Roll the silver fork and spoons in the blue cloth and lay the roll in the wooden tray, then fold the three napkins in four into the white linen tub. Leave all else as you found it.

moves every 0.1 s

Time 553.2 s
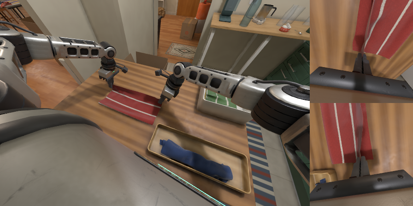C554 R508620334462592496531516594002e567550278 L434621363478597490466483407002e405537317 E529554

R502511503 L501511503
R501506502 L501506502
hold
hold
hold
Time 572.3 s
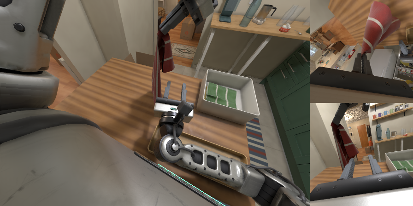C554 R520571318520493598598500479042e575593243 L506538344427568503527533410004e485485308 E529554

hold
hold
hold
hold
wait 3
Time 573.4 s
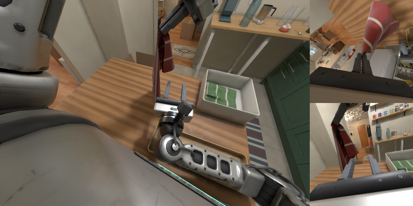C554 R520571318520493598598500479042e575593243 L506538344427568503527533410004e485485308 E529554

R493501503500502500500
R486502506501504499500
R484503507501505499500
R487503507500506500505
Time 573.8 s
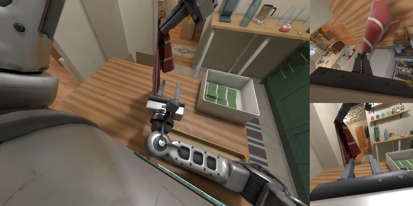C554 R515571320526492596596499474042e568594245 L506538344427568503527533410004e485485308 E529554

R489502507500506500500
R490500508501506500500
R494500510500505500497
R497500514500505500500e486495510
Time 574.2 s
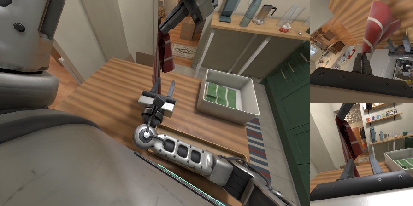C554 R511572325534492594594500465044e559594248 L506538344427568503527533410004e485485308 E529554

R499500517500506500500e487494512
R500500518500506500500
R500500517
R499500516
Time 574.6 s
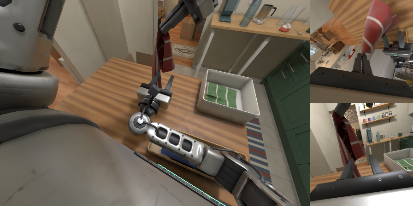C554 R511571332541491591591500459044e553591253 L506538344427568503527533410004e485485308 E529554

R498500515
R498500513
R499499508
hold
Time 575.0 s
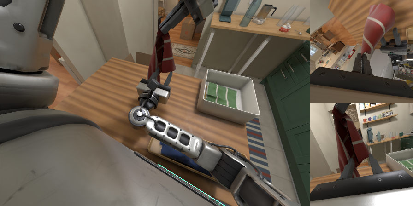C554 R511571337540491591591500459044e552590255 L506538344427568503527533410004e485485308 E529554

hold
hold
hold
hold
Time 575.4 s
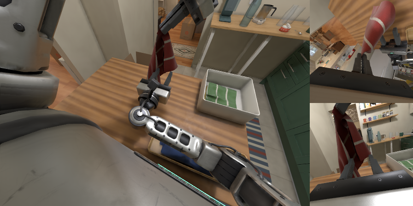C554 R511571337540491591591500460044e552590255 L506538344427568503527533410004e485485308 E529554

hold
hold
hold
hold
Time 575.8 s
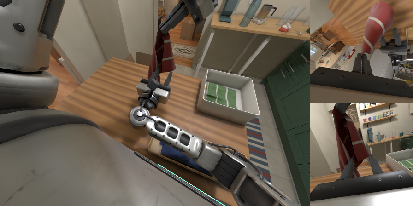C554 R511571337540491591591500460044e552590255 L506538344427568503527533410004e485485308 E529554

hold
hold
hold
hold
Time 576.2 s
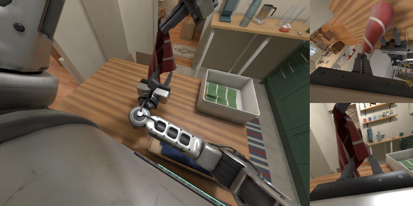C554 R511571337540491591591500460044e552590255 L506538344427568503527533410004e485485308 E529554

hold
hold
hold
hold
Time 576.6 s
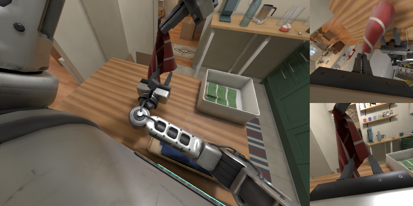C554 R511571337540491591591500460044e552590255 L506538344427568503527533410004e485485308 E529554

hold
hold
hold
hold
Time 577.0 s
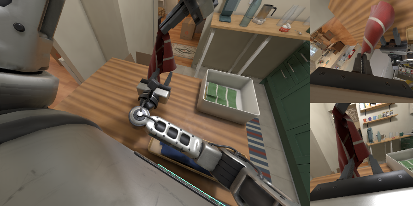C554 R511571337540491591591500460044e552590255 L506538344427568503527533410004e485485308 E529554

hold
hold
hold
hold
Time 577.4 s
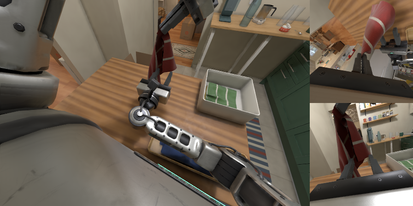C554 R511571337540491591591500460044e552590255 L506538344427568503527533410004e485485308 E529554

R498500486
R497501473
R498501471
R500500476e505505493
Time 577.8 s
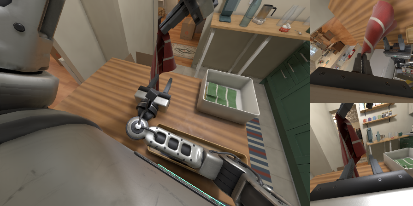C554 R510571327540491591592500460044e553593251 L506538344427568503527533410004e485485308 E529554

R503500483
R505500488
R508501493
R509500497
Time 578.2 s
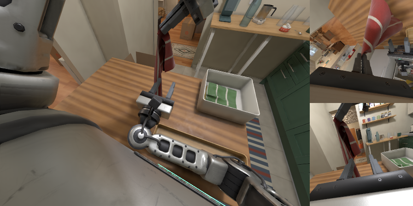C554 R512572322540491591591499460044e556594249 L506538344427568503527533410004e485485308 E529554

R507500502
R504500506
R503500510
R504499512
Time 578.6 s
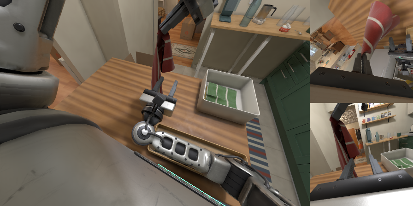C554 R514571325540491591591500459044e557594249 L506538344427568503527533410004e485485308 E529554

R504499515
R504499516
R502499511
hold
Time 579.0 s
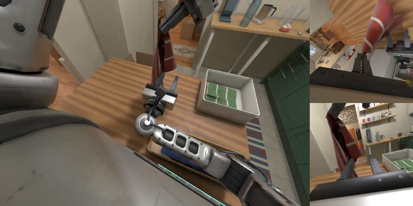C554 R515571330540491591591500459044e557592251 L506538344427568503527533410004e485485308 E529554

hold
hold
hold
hold
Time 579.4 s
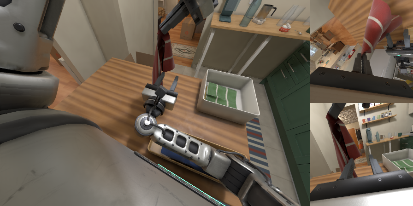C554 R515571330540491591591500460044e557592251 L506538344427568503527533410004e485485308 E529554

hold
hold
hold
hold
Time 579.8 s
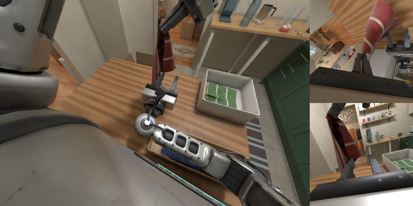C554 R515571330540491591591500460044e557592251 L506538344427568503527533410004e485485308 E529554

hold
hold
hold
hold
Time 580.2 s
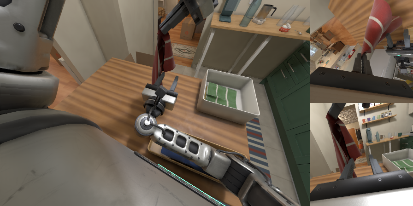C554 R515571330540491591591500460044e557592251 L506538344427568503527533410004e485485308 E529554

hold
hold
hold
hold
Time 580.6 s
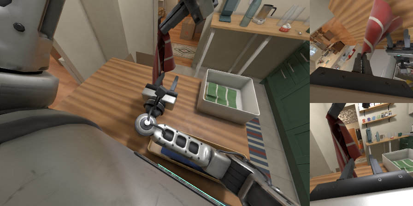C554 R515571330540491591591500460044e557592251 L506538344427568503527533410004e485485308 E529554

hold
hold
hold
hold
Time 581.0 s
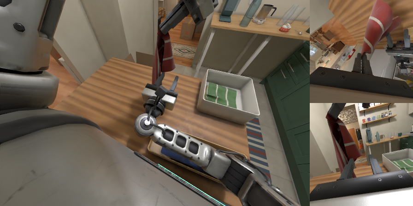C554 R515571330540491591591500460044e557592251 L506538344427568503527533410004e485485308 E529554

hold
hold
hold
hold
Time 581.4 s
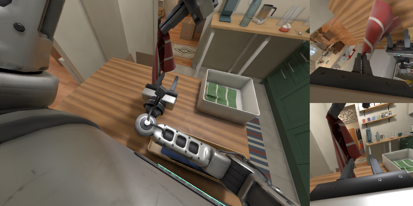C554 R515571330540491591591500460044e557592251 L506538344427568503527533410004e485485308 E529554

hold
hold
hold
hold
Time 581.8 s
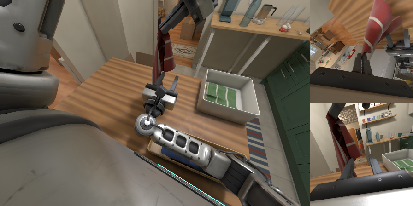C554 R515571330540491591591500460044e557592251 L506538344427568503527533410004e485485308 E529554

hold
hold
hold
hold
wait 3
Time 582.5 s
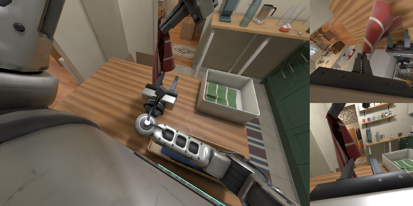C554 R515571330540491591591500460044e557592251 L506538344427568503527533410004e485485308 E529554

hold
hold
hold
hold
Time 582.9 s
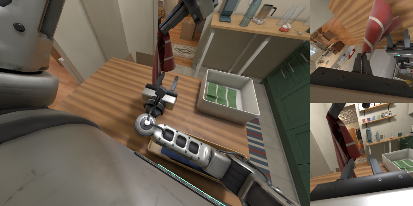C554 R515571330540491591591500460044e557592251 L506538344427568503527533410004e485485308 E529554

R494500502e497497504
R488500505500499501500
R487500507
R489500506
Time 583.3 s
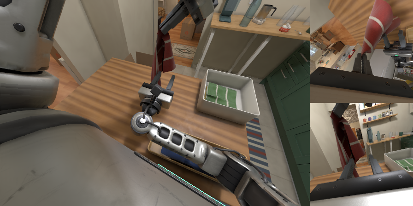C554 R512571332540492591592500460044e554591253 L506538344427568503527533410004e485485308 E529554

R491500505
R492500506
R495500508
R498500509
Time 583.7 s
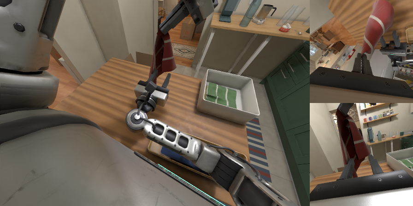C554 R508571335540492591592500460044e551590254 L506538344427568503527533410004e485485308 E529554

hold
hold
R500499500
hold
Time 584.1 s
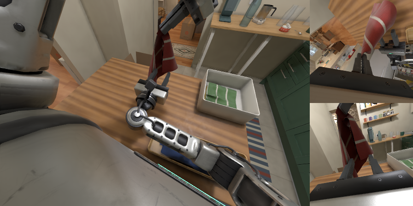C554 R508571336540492591592500460044e550590255 L506538344427568503527533410004e485485308 E529554

hold
hold
hold
hold
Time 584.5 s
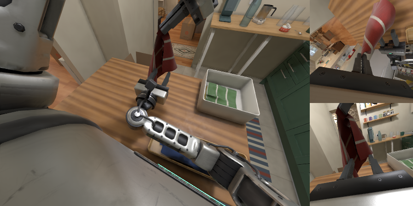C554 R508571336540492591592500460044e550590255 L506538344427568503527533410004e485485308 E529554

hold
hold
hold
hold
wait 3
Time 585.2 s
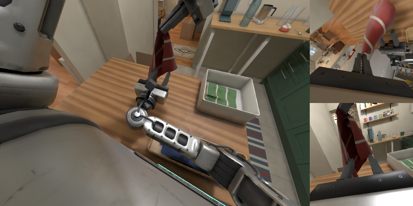C554 R508571336540492591592500460044e550590255 L506538344427568503527533410004e485485308 E529554

R504502499500503500500 L503502499502497500500
R508505497500506500504 L507504497504495500500
R510506496500507500500 L509505496505495500500
R510505496500507500497 L509505496506495500500
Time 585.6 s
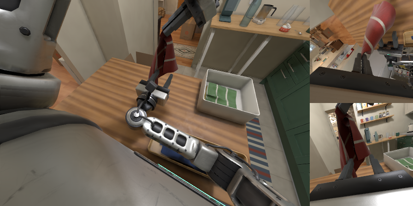C554 R511573335546492589589500454048e549590254 L509539343427568502532537413004e487486308 E529554

R510505496500508500500 L509505497506495500500
R509505497500508500500 L509506497506495500500
R509505497500508500500 L509505496506494500500
R510505496500507500500 L509505496506494500500
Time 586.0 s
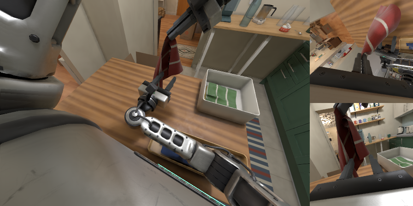C554 R515575334556492583583500444045e547591253 L513541341427568502539545420004e491488307 E529554

R510506496500507500500 L509505497505495499500
R510506496500508500504 L509505497505495499500
R509505496500508500500e497498502 L509505496506495500500
R508504496500507500497 L508505496505495500500
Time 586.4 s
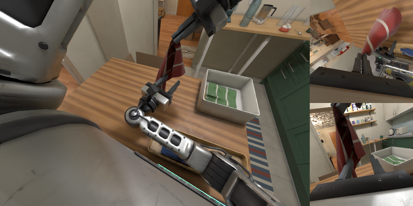C554 R520577332565491576576500435049e545591253 L516544340427568502545551427004e494490306 E529554

R506503498 L506503498503497500500
hold
hold
hold
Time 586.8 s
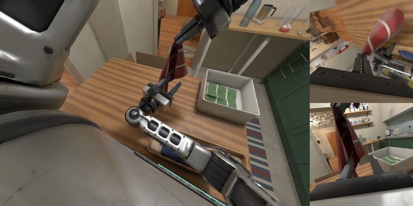C554 R521578331567491574574500433046e545591253 L518544339427568502547553430004e496491306 E529554

hold
L500500500
hold
hold
